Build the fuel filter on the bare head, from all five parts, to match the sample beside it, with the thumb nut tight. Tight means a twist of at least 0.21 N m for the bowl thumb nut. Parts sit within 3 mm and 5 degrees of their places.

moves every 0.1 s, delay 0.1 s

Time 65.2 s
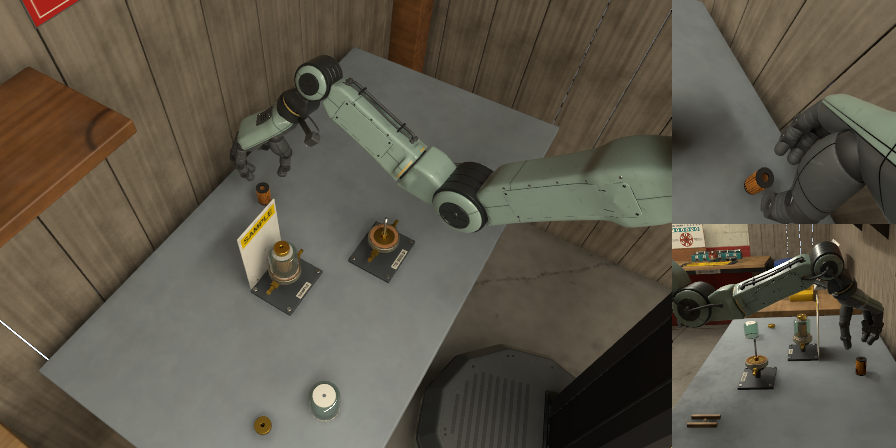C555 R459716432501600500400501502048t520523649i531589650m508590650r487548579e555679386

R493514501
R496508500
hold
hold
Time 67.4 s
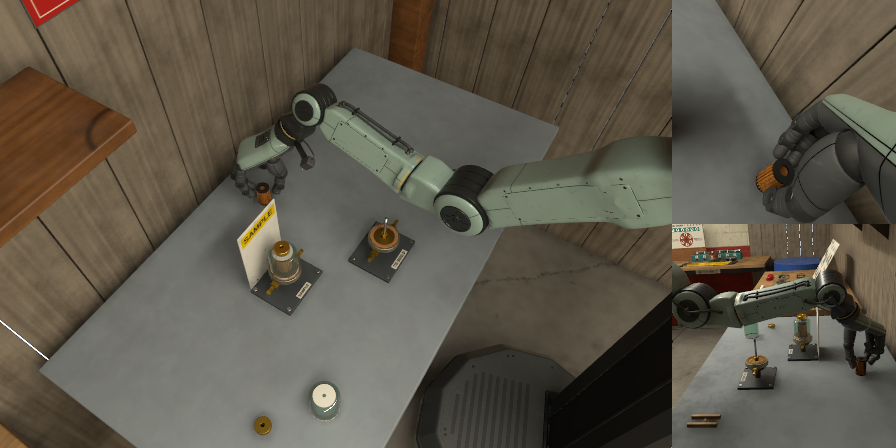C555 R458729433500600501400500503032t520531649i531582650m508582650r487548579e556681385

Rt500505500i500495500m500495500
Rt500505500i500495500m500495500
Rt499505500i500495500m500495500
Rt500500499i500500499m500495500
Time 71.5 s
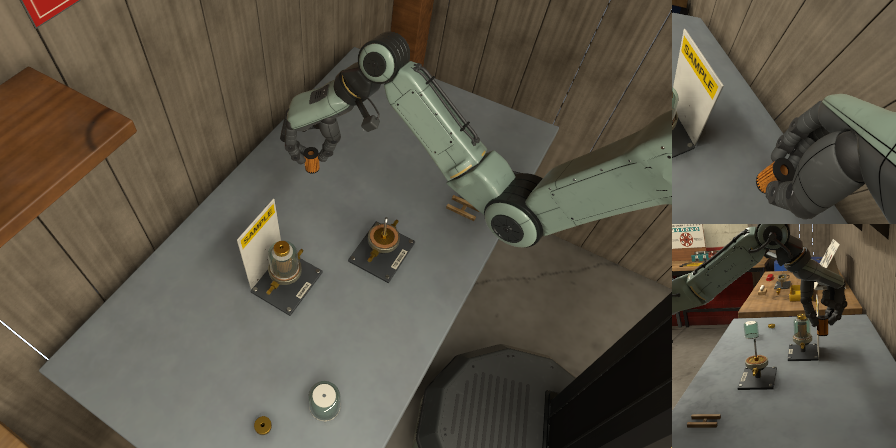C555 R491693425498600502401498516021t520536648i531577650m508576650r487552567e580677372

R534496483499509499500
R531497478499512499500
R529498473500513499500
R527498471500513498500
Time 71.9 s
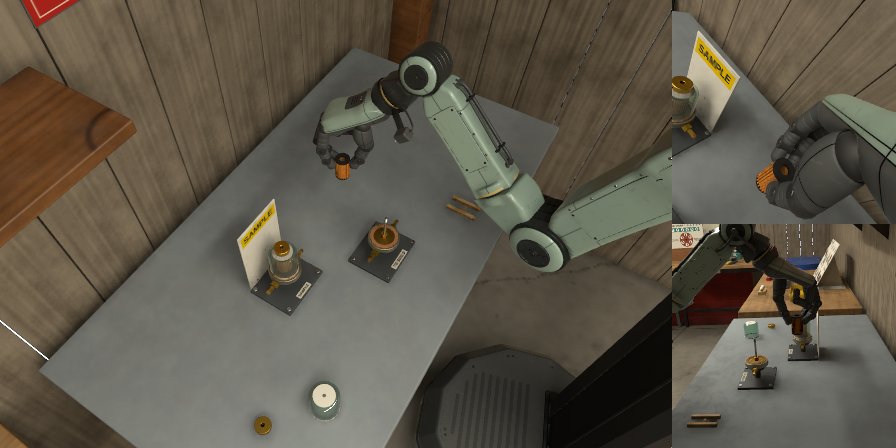C555 R506691416498600501405498531021t520536648i531577650m508576650r487552567e591683361

R526498470499512499500
R526500471499511499500
R524504474500508499500
R520508478500506499500
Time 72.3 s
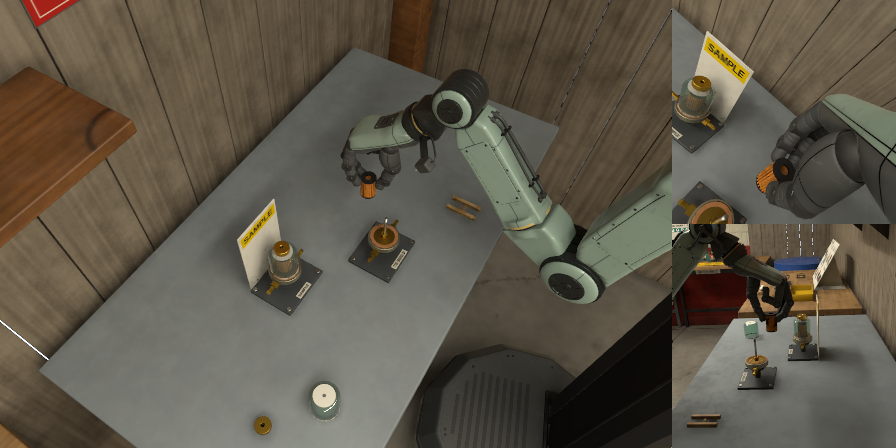C555 R517691403499600501412498547021t520536648i531577650m508576650r487552567e602687350

R514509483499504499500
R509507488499502499500
R505504494t503510498
hold
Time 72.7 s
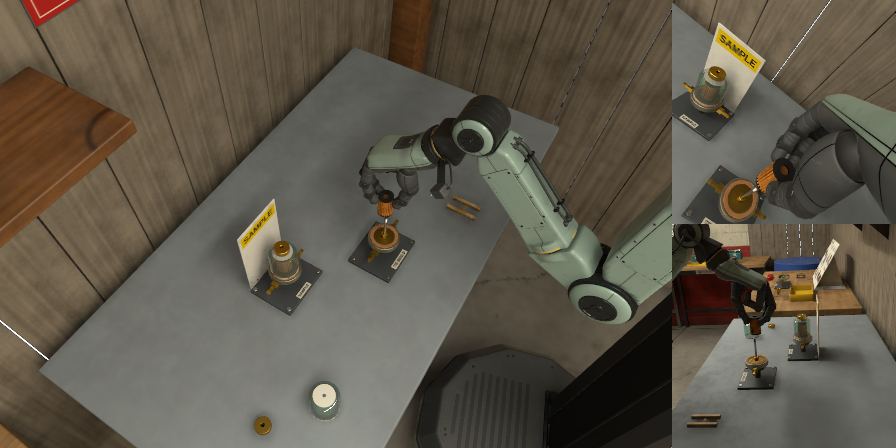C555 R523694397500600501415499552021t520536648i531577650m508576650r487552567e609687345

hold
hold
R500501500
R499502499
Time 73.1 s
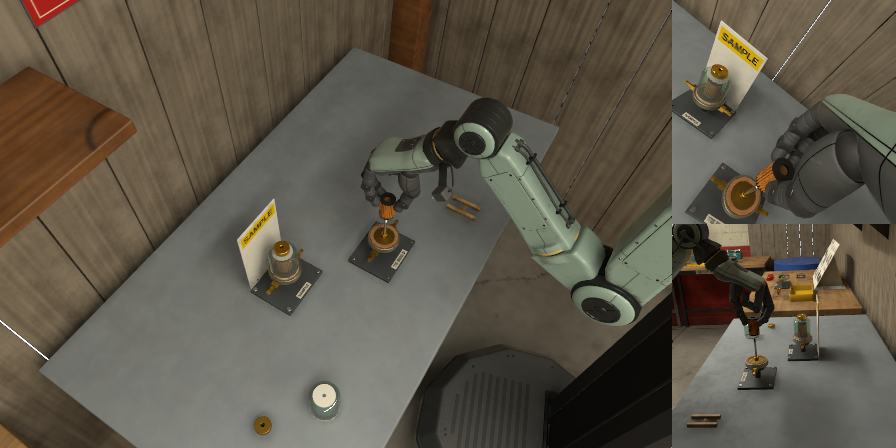C555 R523694396500600501415499552021t521536649i531577650m508576649r487552567e609687345

R499503499
R500504500
R500504500t501510497
R500504500
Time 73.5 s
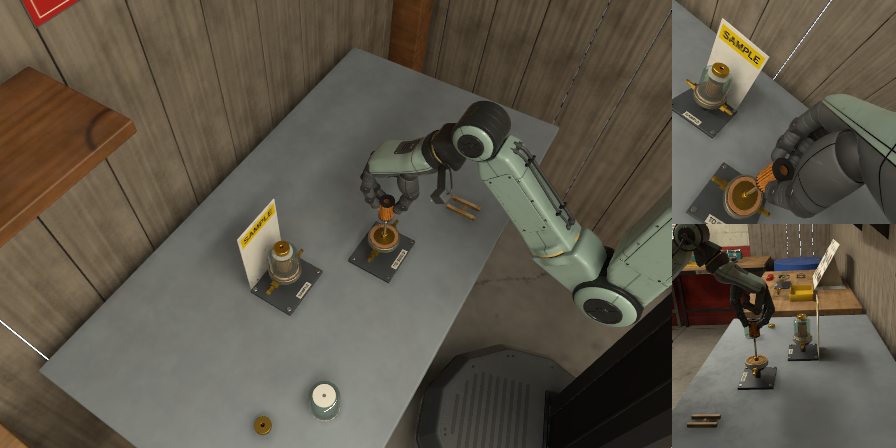C555 R523696396500600501415499552021t521536649i531577650m508576650r487552567e609687344

R500504500
R500504500
R500504500
R500504500
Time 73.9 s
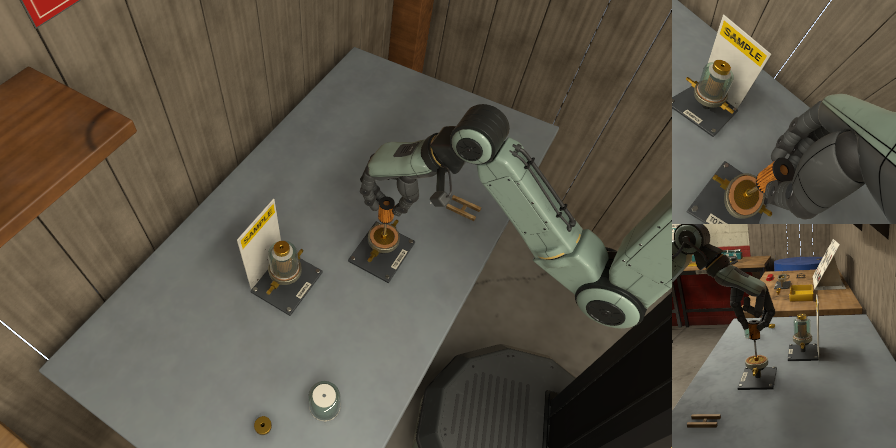C555 R523698396500600501415500552021t520536648i531577650m508576650r487552567e610687344

R500503500
R501503500
R501504500
R500505500t500509498i498493498
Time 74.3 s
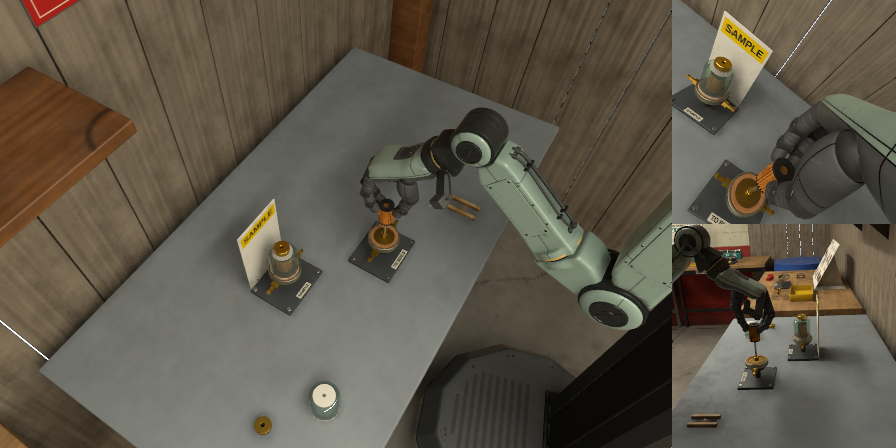C555 R523699396500600501415500552021t520536648i531577650m508576650r487552567e611687343

R499505500
R500506499
R500506499
R500506500
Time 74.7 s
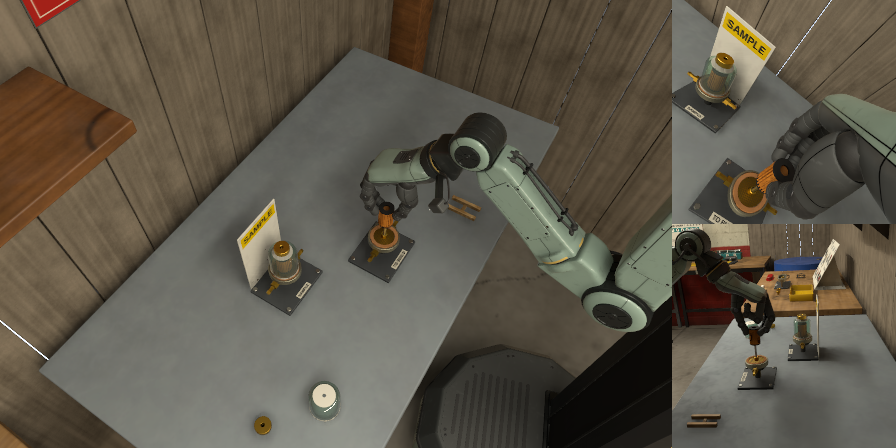C555 R523702396500600501415500552022t519536649i530577650m508576650r487552567e613687342

R500505500
R500505500
R500505500
R500505500
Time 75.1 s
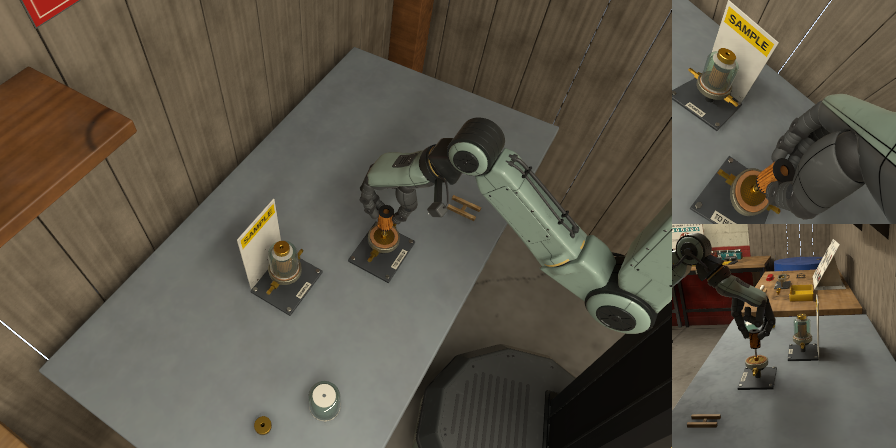C555 R523704396500600501415500552022t519536649i530577650m508576650r487552567e614687341

R500506500
R500506500
R500506500
R500505500
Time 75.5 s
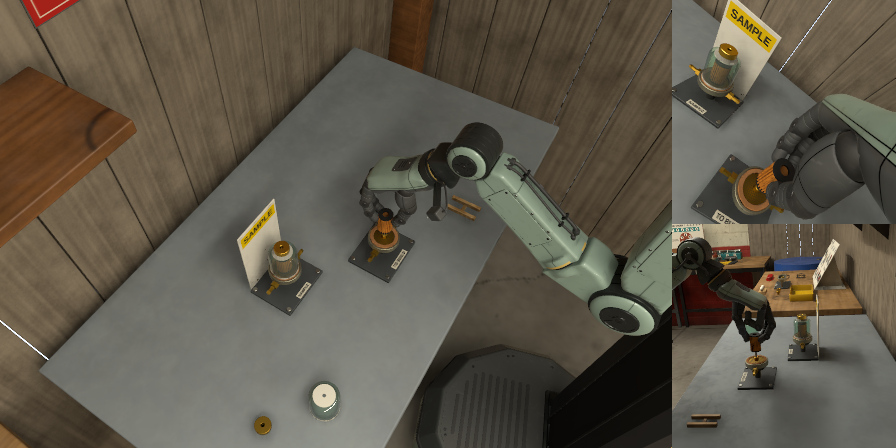C555 R523707396500600501415500552022t519536649i530577650m508576650r487552567e615687340

R500505500
R500506500
R500506500
R500504500
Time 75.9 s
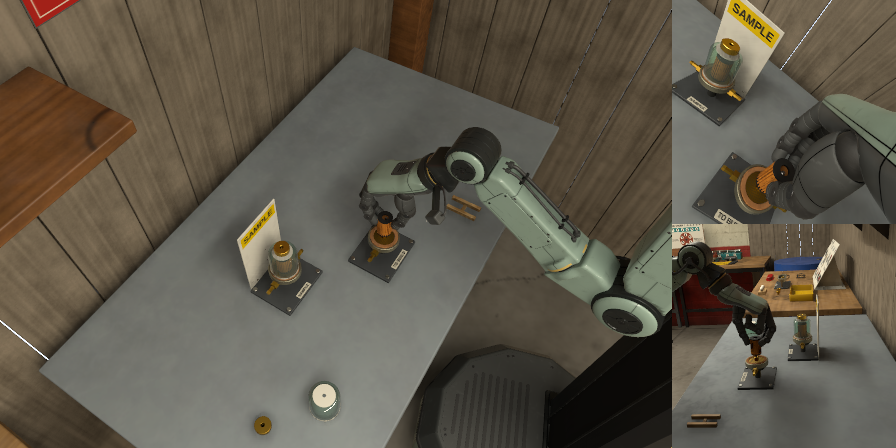C555 R523709396500600501415500552022t519536649i530577650m508576650r487552567e616687340

R500503500
R500502500
R500501500
hold
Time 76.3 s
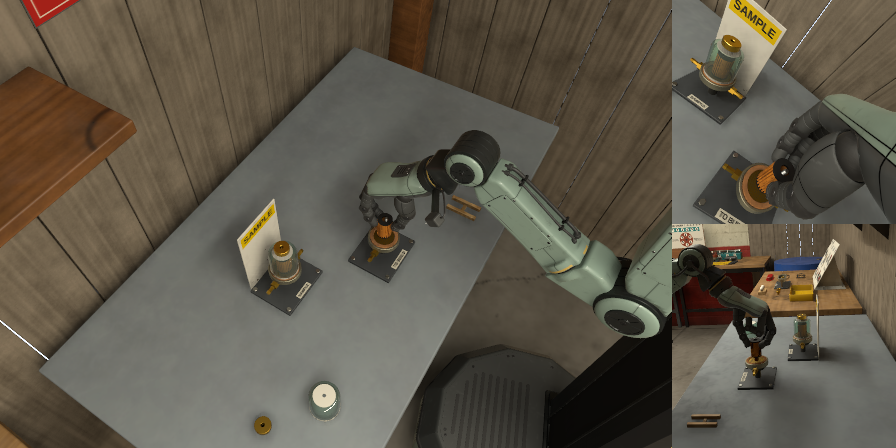C555 R523710396500600501415500552022t519536649i530577650m508576650r487552567e616687339

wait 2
R501500500501500502500
R502501500501500503500
hold
R501502500500500501500
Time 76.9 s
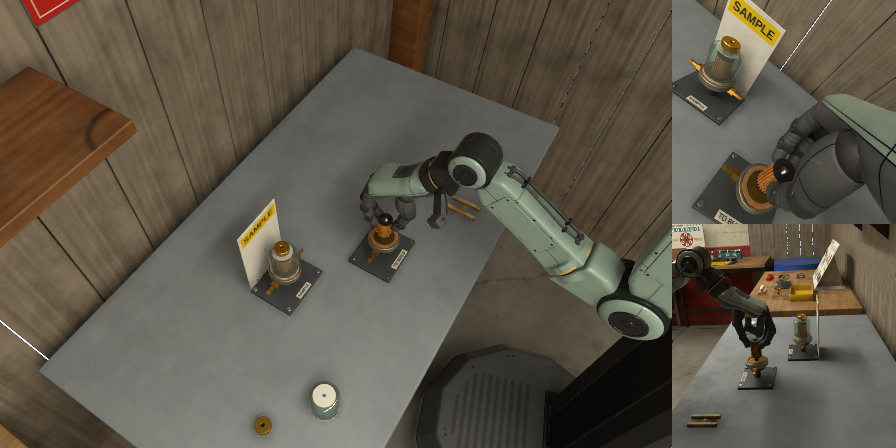C555 R523711396497600501415497552022t519536649i530577650m508576650r487552567e618687338

hold
R500502500
hold
R500501499
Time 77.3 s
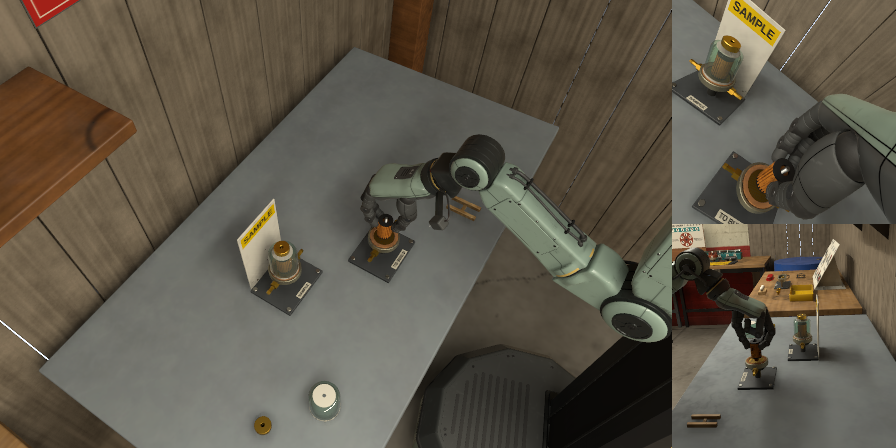C555 R523712396497600501415496552022t519536649i530577650m508576650r487552567e619687338

hold
R500501500
R500501500
R500502500
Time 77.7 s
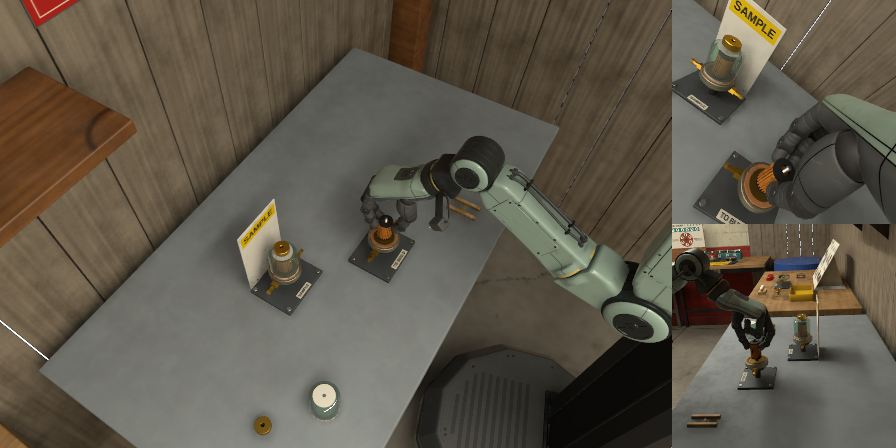C555 R523712396497600501415496552022t519536649i530577650m508576650r487552567e619687338

hold
R500502500
R500502500
R500502500
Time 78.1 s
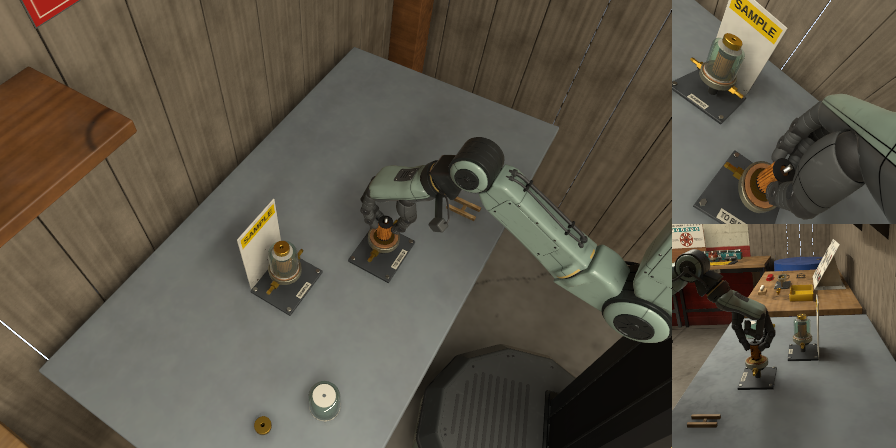C555 R523713396497600501415496552022t519536649i530577650m508576650r487552567e619687337

R500502500
R500502500
R500502500
hold
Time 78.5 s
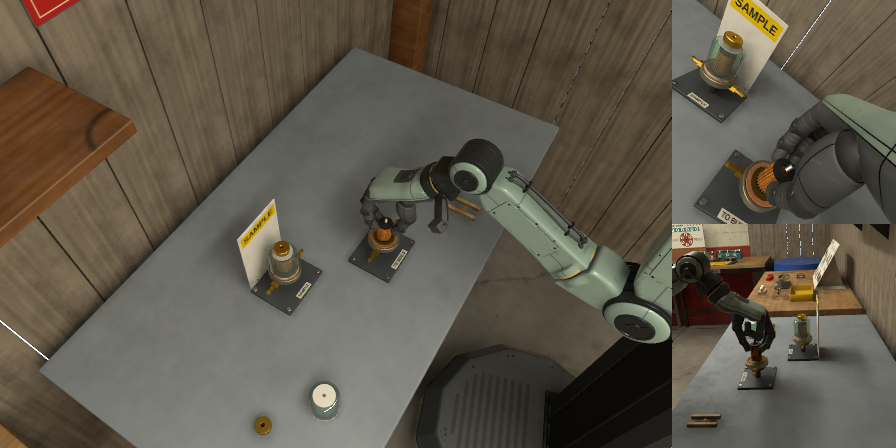C555 R523714396497600501415496552022t519536649i530577650m508576650r487552567e619687337

R500501500
Rt502510498
R500501500
hold
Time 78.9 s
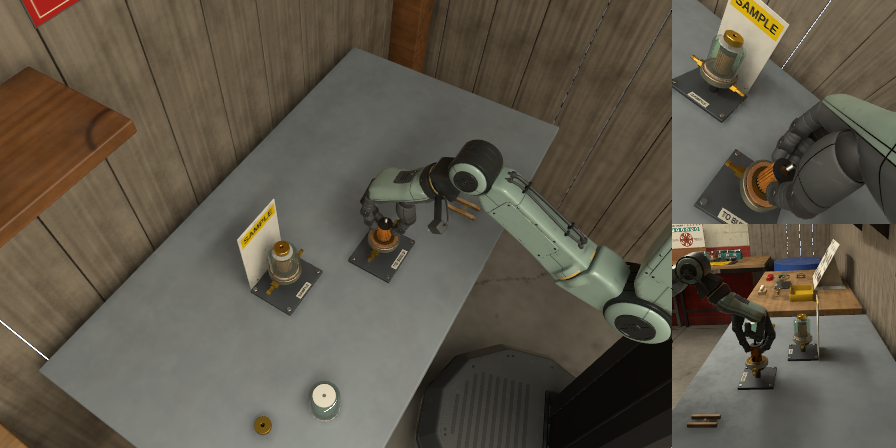C555 R523714396497600501415496552021t519536649i530577650m508576649r487552567e619687337

R500502500
hold
R500500500
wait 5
Rt502508498i499495499m500497499
Rt501503500i500498500m500499500
Rt500499500i500501500m500501500
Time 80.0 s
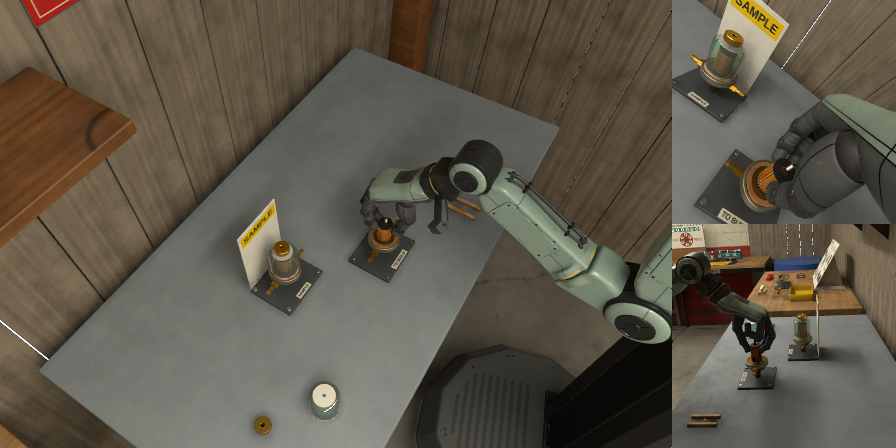C555 R523714396497600501415496552022t519536649i530577650m508576650r487552567e619687337

hold
Rt500499500m500501500
Rt500499500i500501500m500501500
Rt500497500i500503500m500503500
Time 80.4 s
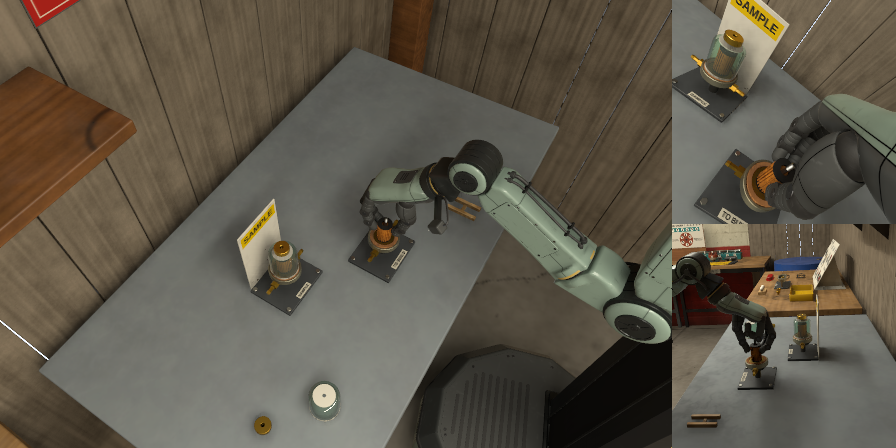C555 R523714396497600501415496552025t519534649i530579650m508578650r487552567e619687337

Rt500493500i500507500m500507500r500499503
Rt500493500i500507500m500507500r500498506
Ri500504500r500499506
Rr500499506
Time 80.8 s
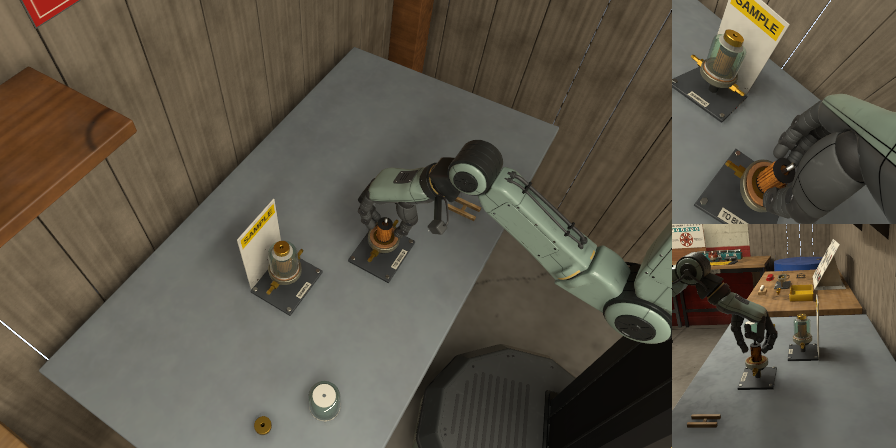C555 R523714396497600501415496552040t519527649i530586650m508585650r487550573e619687337

Rr500499506
Rr500498505
hold
hold
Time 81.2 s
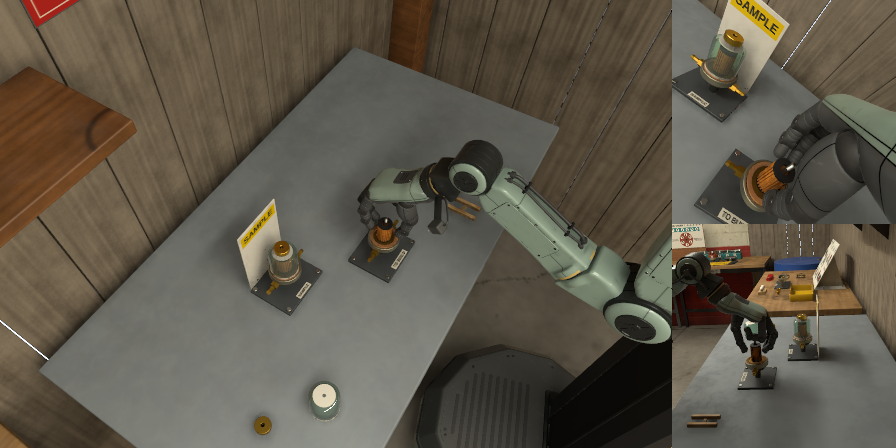C555 R523714396497600501415496552040t519526649i530586650m508585650r487548579e619687337

R501493500t500498500i500503500m500503500
R501484500500501499500t500494500i500506500m500507500
R500476500t500491500i500509500m500509500
R499472498500500498500t501489500i500510500m500510500
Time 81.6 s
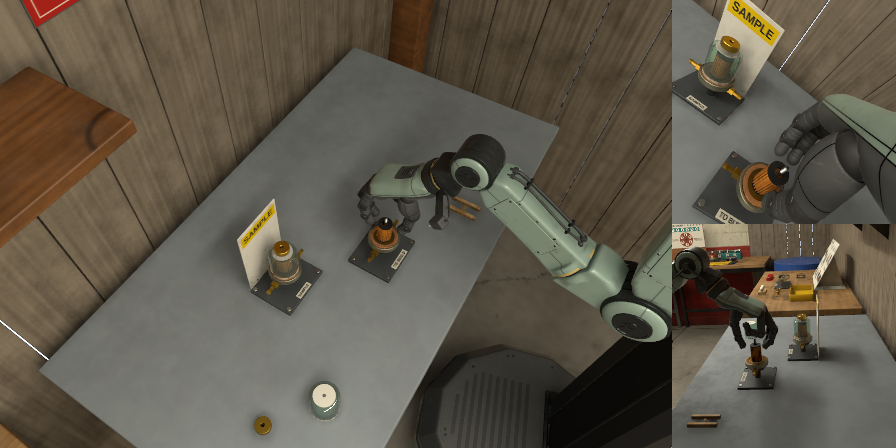C555 R523708396497600502415497553052t519521649i530592650m508592650r487548579e617687339

R496474489t501489500i500511500m500511500
R491479479499499498500t500490500i500509500m500510500
R488489469499497498500i500506500
R485497462500496500500
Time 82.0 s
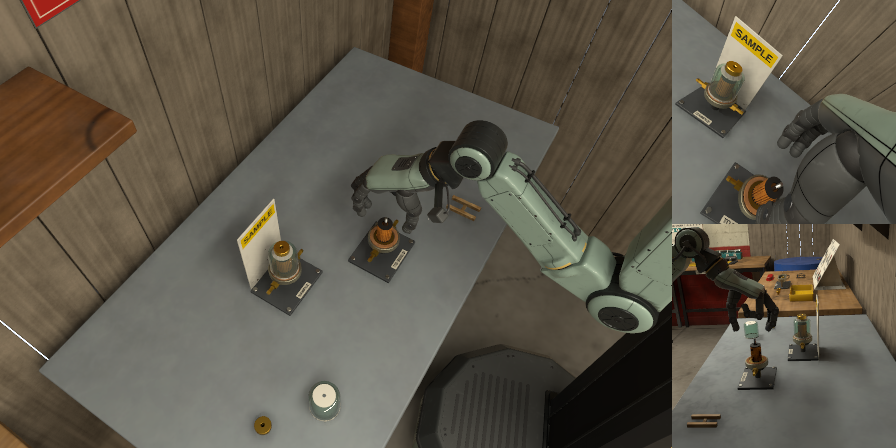C555 R520699388500600501414499551076t519509649i531604650m508604650r487548579e613687342

R485500459500495500500
R486500459499495500500
R486501461499495500500
R485501461499495500500
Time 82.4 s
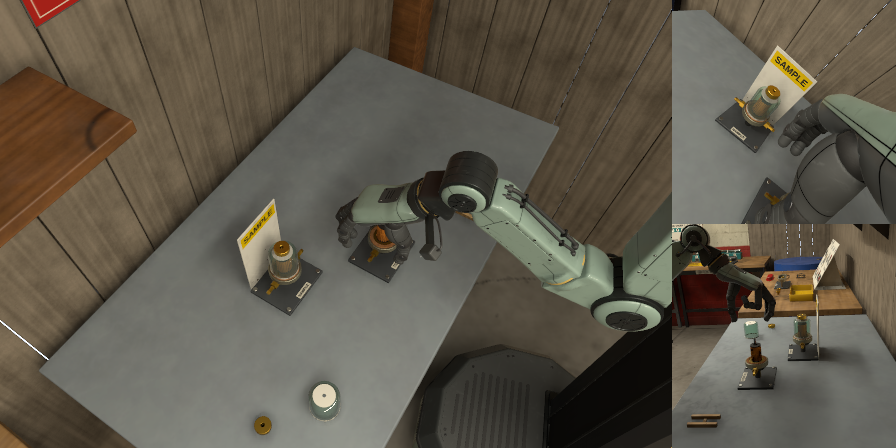C555 R514699370500600502411499545078t519508649i531605650m508605650r487548579e613687342

R485501461499495500500
R486501461499495500500
R486502461499496501500
R485502461499496501500
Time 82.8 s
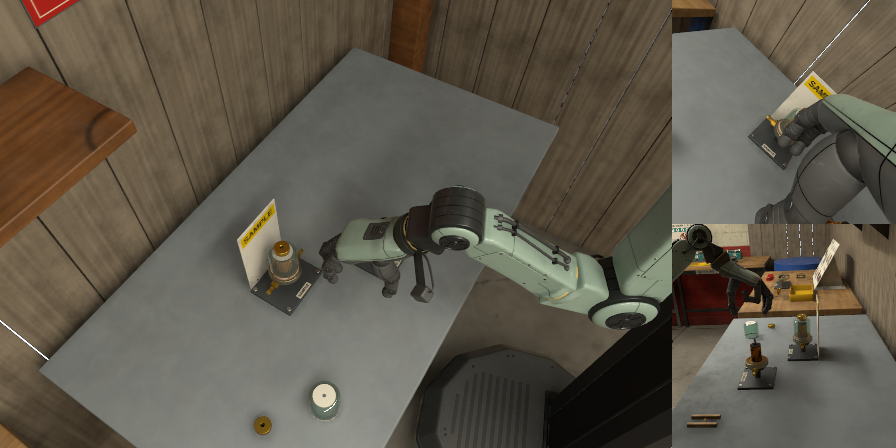C555 R507700352500600502408499539078t519508649i531605650m508605650r487548579e610687342

R485504461499496500500
R485505461499496500500
R485507461499496500500
R485510461499496500500
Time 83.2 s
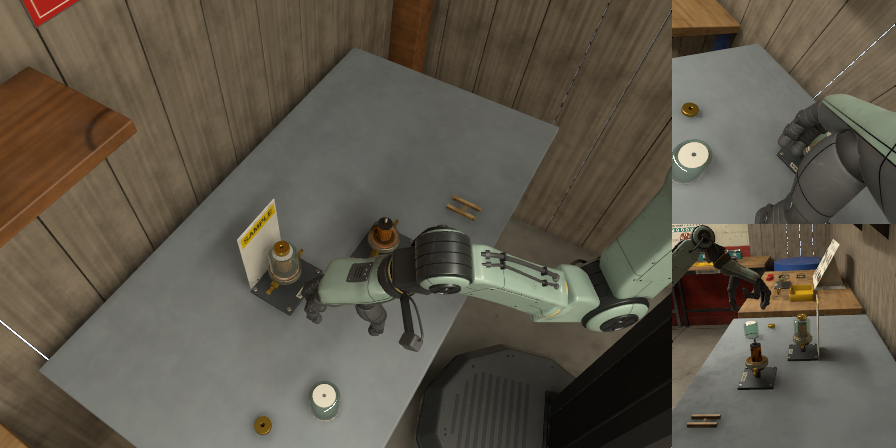C555 R500702335500600501406499533078t519508649i531605650m508605650r487548579e604687341

R485513462500496500500
R486516465500497500500
R489519472499498501500
R492521480
